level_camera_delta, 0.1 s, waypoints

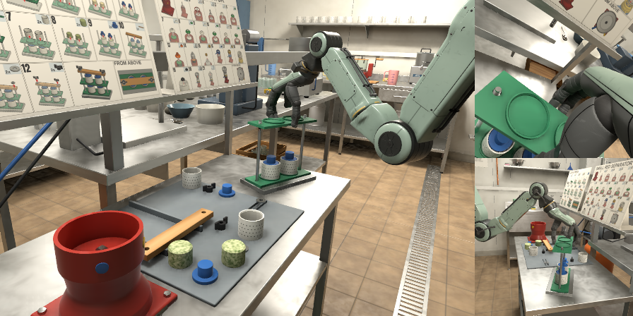R 155 224 1094, 1 100 1, -60 -1 80, 74, tips 19 8 149, 31 101 150, 8 101 150, -14 52 68. Base. Camera 442, 1 31 95, 100 -4 0

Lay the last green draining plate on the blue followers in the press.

R500541500498500501486t502530497i499486499m499482497r500500500 B500500500
